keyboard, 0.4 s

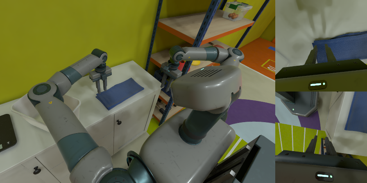R 266 626 698, 1 100 0, -65 0 76, 35. L -152 687 680, 1 100 0, 75 -1 66, 33. Camera 739, 9 70 71, 99 -13 0

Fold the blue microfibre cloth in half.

L> a11 w13
